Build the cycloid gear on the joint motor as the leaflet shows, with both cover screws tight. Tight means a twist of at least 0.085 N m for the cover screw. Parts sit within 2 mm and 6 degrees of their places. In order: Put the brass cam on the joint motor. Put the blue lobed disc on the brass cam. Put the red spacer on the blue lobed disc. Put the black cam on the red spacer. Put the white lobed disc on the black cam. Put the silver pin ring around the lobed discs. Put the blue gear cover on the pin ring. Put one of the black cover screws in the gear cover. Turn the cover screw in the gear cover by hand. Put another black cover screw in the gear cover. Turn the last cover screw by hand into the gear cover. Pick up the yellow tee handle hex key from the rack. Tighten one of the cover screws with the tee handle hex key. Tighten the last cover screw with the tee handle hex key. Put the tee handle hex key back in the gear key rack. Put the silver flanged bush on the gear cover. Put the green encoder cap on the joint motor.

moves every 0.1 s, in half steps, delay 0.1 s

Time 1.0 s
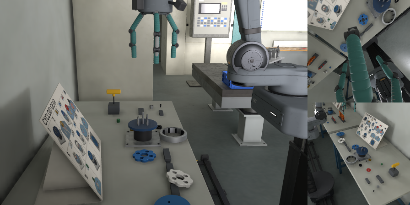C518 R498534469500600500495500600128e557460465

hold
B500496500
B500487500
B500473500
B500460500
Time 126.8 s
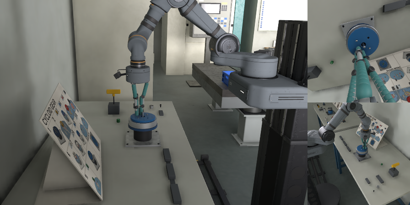C518 R482603543500600500554500416008e519484549

R500498500500494500500
R503500501499472498500
R501500502500444500500
R501500502500420500500
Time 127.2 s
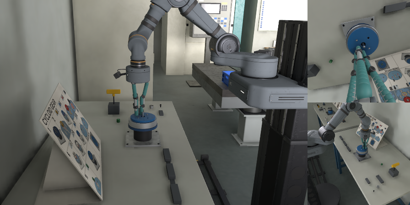C518 R482603543500600500561500421013e519483548

R500500500500406500500
R499500498500400500500
R500500500500398500500
R500500500500398500500
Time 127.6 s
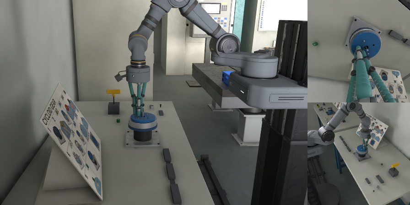C518 R482603543500600500597500474013e520484549

R500500500499398498500
R500500500499398498500
R500500500498398501500
R502500499498398501500e508506508
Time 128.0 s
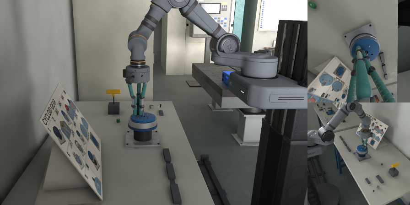C518 R482602543500600500588500548013e520484549

R503500501500400500500
R501500502500400500500
R499502498500398500500
R499500498500398500500
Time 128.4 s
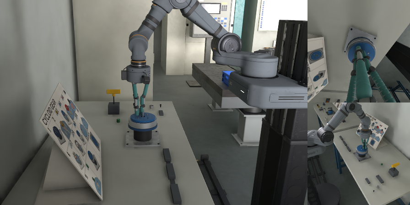C518 R482602543500600500531500595013e521485550

R500500500500398500500
R500498500500398500500
R500500500500398500500
R498500501500398500500
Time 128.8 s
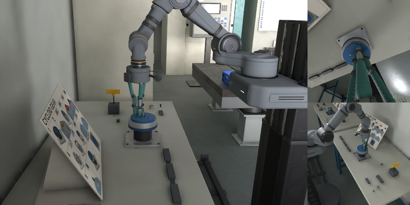C518 R482603543500600500457500590013e521485550

R500502500500398500500
R500500500500398500500
R500500500500398500500
R498500501500398500500
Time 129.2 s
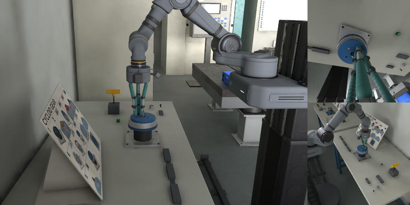C518 R482603543500600500407500536013e521485550

R501500502500400500500e503508503
R501500502500400500500
R502500499500398500500
R499500498500398500500
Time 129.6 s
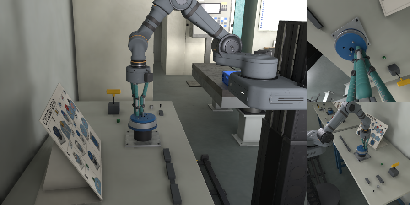C518 R482603543500600500407500463013e522486551

R500500500500400500500
R500500500500412500500
R500500500500430500500
R500500500500460500500
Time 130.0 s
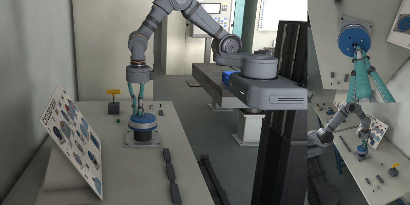C518 R482603543500600500454500411013e522486551

hold
hold
R500500500
R500500500500500500495
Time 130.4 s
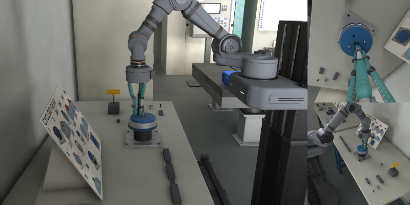C518 R482603543500600500471500404013e522486551

hold
hold
hold
R499500498500504500500
